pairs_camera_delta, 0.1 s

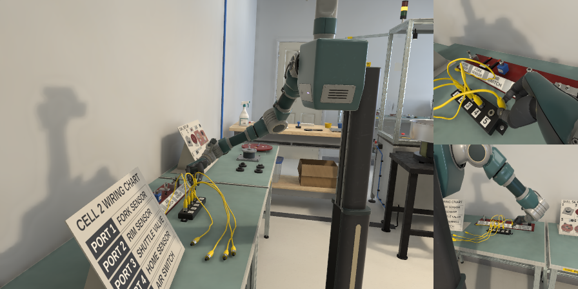R -97 171 1551, 8 80 -60, -99 0 -13, 2, tips 15 34 124, 16 58 125, 7 45 62, -10 43 55, -22 42 51. Base. Camera 535, 3 -98 -18

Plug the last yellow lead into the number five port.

position x=+0 y=-1 z=-1 grip=-2 thumb thumb_x=+2 thumb_y=+16 thumb_z=-6 index index_x=+3 index_y=-16 index_z=-6 middle middle_x=+0 middle_y=+0 middle_z=+1 ring ring_x=+0 ring_y=+0 ring_z=+0 little little_x=+0 little_y=+0 little_z=+0 | base forward=+0 left=+0 turn_left=+0.0
